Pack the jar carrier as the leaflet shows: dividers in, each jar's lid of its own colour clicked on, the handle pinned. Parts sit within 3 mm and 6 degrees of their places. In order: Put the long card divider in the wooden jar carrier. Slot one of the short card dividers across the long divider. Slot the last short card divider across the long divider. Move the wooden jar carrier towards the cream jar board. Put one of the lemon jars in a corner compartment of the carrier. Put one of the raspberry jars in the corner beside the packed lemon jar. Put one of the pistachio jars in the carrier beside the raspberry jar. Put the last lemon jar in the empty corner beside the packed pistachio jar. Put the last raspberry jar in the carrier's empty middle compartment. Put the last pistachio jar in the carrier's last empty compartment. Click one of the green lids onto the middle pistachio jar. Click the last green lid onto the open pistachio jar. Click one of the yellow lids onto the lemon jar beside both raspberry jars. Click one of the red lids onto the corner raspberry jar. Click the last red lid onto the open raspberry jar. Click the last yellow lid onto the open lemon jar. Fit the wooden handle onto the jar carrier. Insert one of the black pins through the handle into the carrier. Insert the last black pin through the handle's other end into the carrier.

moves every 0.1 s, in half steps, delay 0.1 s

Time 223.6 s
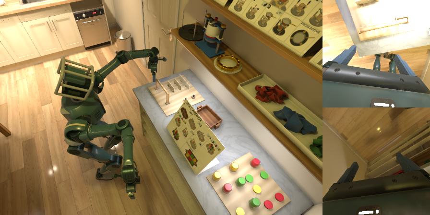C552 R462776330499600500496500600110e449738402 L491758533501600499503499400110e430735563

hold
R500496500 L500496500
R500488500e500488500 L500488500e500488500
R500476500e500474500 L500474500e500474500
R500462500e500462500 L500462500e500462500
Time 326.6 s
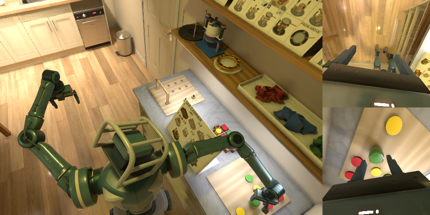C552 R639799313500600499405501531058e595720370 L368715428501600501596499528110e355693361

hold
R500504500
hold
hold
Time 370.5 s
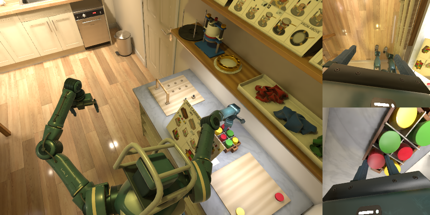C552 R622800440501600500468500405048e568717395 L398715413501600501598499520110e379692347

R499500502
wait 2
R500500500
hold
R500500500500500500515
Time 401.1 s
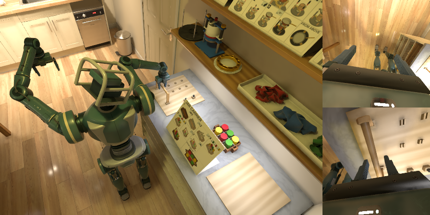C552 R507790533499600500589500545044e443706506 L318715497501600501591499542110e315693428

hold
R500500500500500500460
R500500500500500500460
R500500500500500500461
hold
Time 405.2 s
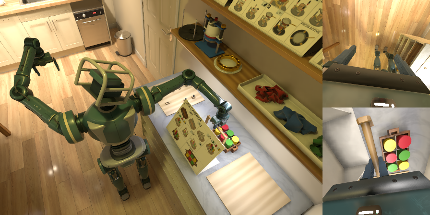C552 R597777422499600501590500544015e549715476 L318715497501600501591499542110e315693428

R520500459
R514500474
R510500487
R504500496
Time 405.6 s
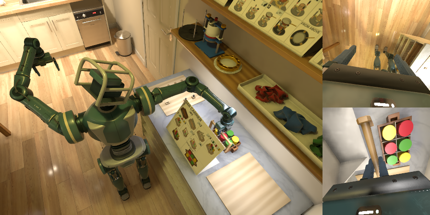C552 R601777414499600501590500544015e552719470 L318715497501600501591499542110e315693428

hold
hold
R506498506
R513498512
R525500521
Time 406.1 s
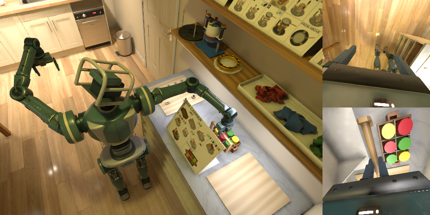C552 R602777415500600501590500544015e552719470 L318715497501600501591499542110e315693428

R536504526
R546504530
R552502530
R553502529
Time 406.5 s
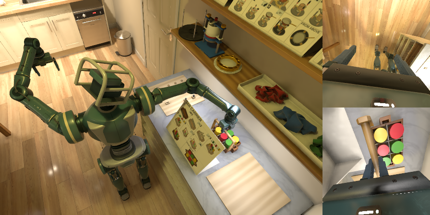C552 R610777420499600501590500544015e553721467 L318715497501600501591499542110e315693428

R549504524
R537504519
R524504512
R513502507
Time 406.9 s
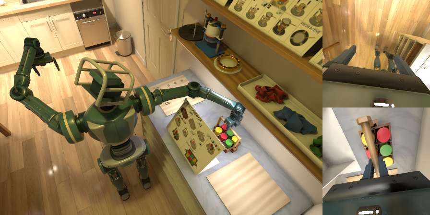C552 R619778425499600501590500544015e555723462 L318715497501600501591499542110e315693428

R506500503
hold
hold
R500502497
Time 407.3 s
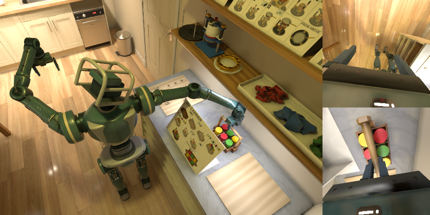C552 R621778426500600501590500544015e555723462 L318715497501600501591499542110e315693428

R500504497499498499500
R500508497
R500510500
R500510497
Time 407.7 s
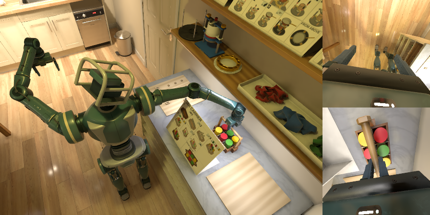C552 R621780425500600501589500545015e555723462 L318715497501600501591499542110e315693428

R500510497
R501512499
R500512500
R500514497
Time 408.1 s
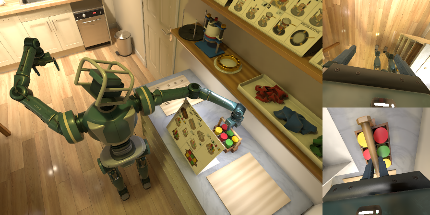C552 R621782425500600501589500545015e555724461 L318715497501600501591499542110e315693428

R501512499
R501512499
R501512499
R500514497
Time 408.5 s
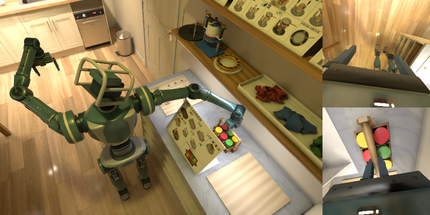C552 R621784425500600501589500545015e555724461 L318715497501600501591499542110e315693428

R500514497
R501512499
R501510499
R501512499
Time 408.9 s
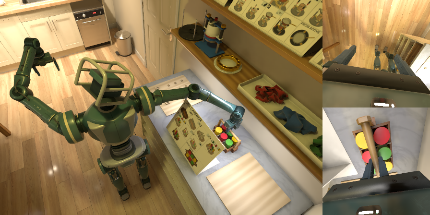C552 R621787425500600501589500545015e555725461 L318715497501600501591499542110e315693428

R501512499
R500512497
R500510497
R500508497
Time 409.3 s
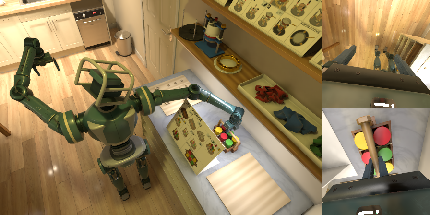C552 R620790425500600501589500545015e555726461 L318715497501600501591499542110e315693428

hold
hold
R500500500500500500500
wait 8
R500500500500500500521
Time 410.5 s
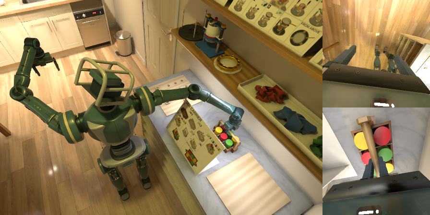C552 R620790425500600501589499545015e555726461 L318715497501600501591499542110e315693428

hold
hold
hold
hold
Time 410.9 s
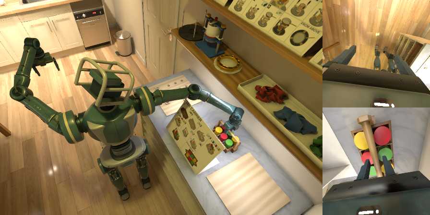C552 R620790425500600501590499545036e555726461 L318715497501600501591499542110e315693428

hold
hold
hold
hold
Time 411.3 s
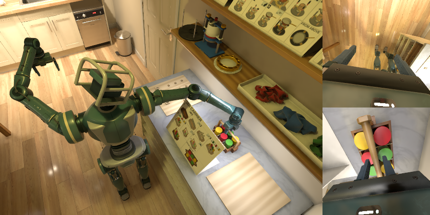C552 R620790425500600501589499545036e555726461 L318715497501600501591499542110e315693428

hold
hold
R499500501499500501500
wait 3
R501490499
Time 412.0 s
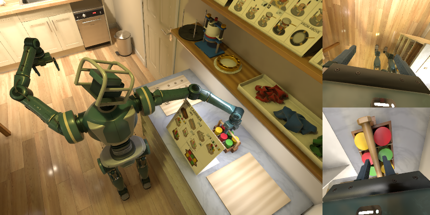C552 R620790425500600500590500545036e555725461 L318715497501600501591499542110e315693428

R501476501500500500503
R495458509504500501500
R485448522509500503496
R467454543514500508500
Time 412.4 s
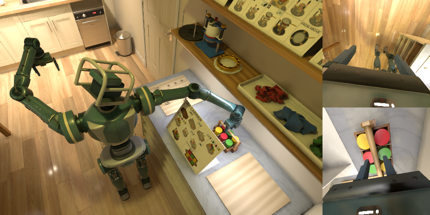C552 R620784426499600502589500545039e555724462 L318715497501600501591499542110e315693428

R451468569520500511500
R437484589526500514500
R431494598527500515500
R429500601527500515500
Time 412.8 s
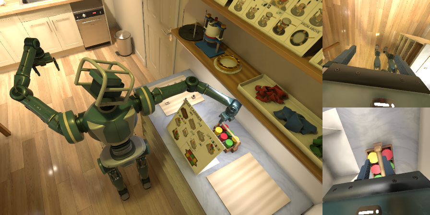C552 R607778444490598520590500545034e550716475 L318715497501600501591499542110e315693428

R430502602526500514500
R429500603526500514500
R429498601524500515500
R430496596523500514500
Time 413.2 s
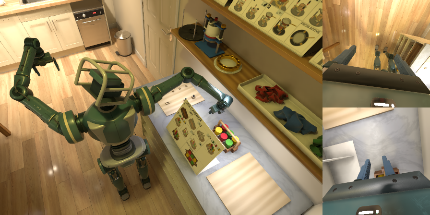C552 R592778465482591537590500544034e542707485 L318715497501600501591499542110e315693428

R429496595521500512500
R431494595520500511500
R434496595520500511500
R437502595519498509500
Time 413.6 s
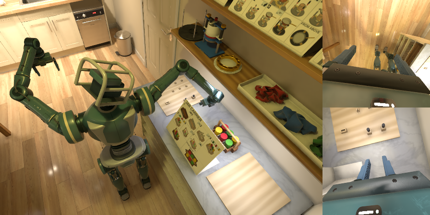C552 R578777485475583550590500544034e534698492 L318715497501600501591499542110e315693428

R438512593519498509500
R441530585514500508500
R445548575513500507500
R451562572511500505500
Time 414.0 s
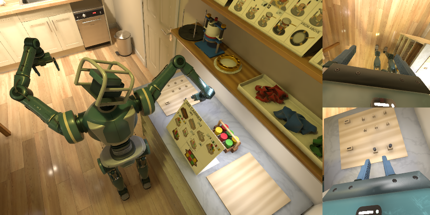C552 R565783503470575559589500545034e529694495 L318715497501600501591499542110e315693428

R453566569509500505500
R459564557507500504500
R466560545
R481544526503500500500
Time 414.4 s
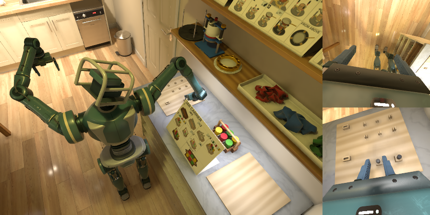C552 R556796516468571563589500545034e531697495 L318715497501600501591499542110e315693428

R492528511
R499514501
hold
hold
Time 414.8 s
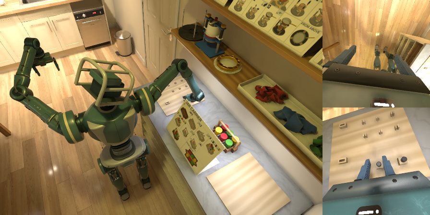C552 R556800517468570564589500545034e532699494 L318715497501600501591499542110e315693428

hold
R501506501
R504516504
R504526504
R503530503
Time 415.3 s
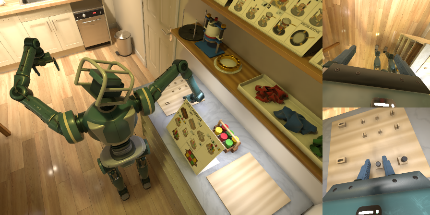C552 R556803518468570564589500545034e534701493 L318715497501600501591499542110e315693428

R500528500
R501520499500502500500
R501510499
hold
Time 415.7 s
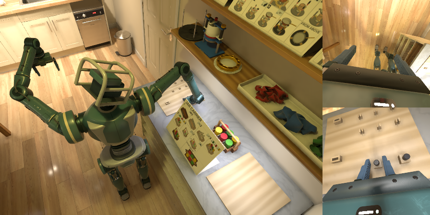C552 R556807518468570564590500544034e536704492 L318715497501600501591499542110e315693428

hold
R500500500500500500466
hold
hold
hold
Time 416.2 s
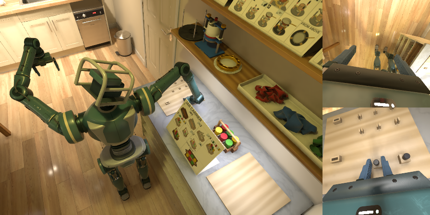C552 R556807518468570564590500544018e536704492 L318715497501600501591499542110e315693428

hold
hold
R500498500
R500488500
R500474500
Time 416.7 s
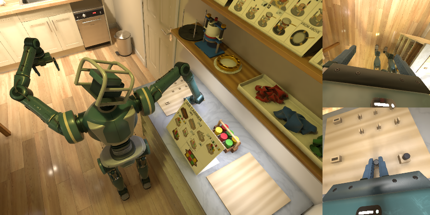C552 R556807518468570564590500544014e536703492 L318715497501600501591499542110e315693428

R507462493494500497500
R514460483486500495500
R532476461473500488500
R546498447461498480500
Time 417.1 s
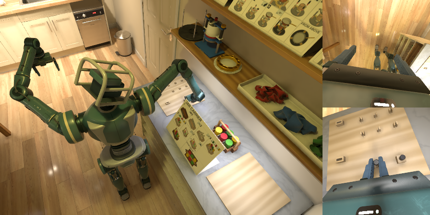C552 R558800515470575559590501544014e530698496 L318715497501600501591499542110e315693428

R557514435451498476500
R561518431447500474500
R562520426446500473500
R563518422447500471500
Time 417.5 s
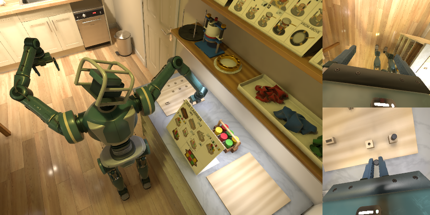C552 R570802501485595529590501544014e524701502 L318715497501600501591499542110e315693428

R562516424447500471500
R561514422446500473500e474558527
R562512424446500473500e476572525
R562510426446500473500
